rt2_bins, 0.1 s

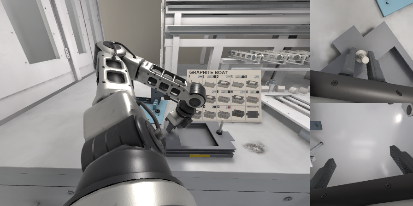R 160 -554 1023, 0 0 -100, 0 100 0, 110. L 231 497 904, -19 39 -90, 90 44 0, 22. Base. Head 77 28. Camera 61 89 1259, 20 86 -47, 97 -23 0

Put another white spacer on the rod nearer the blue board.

0 128 128 128 128 128 128 0 128 128 125 128 128 128 255 128 128 128 128 128
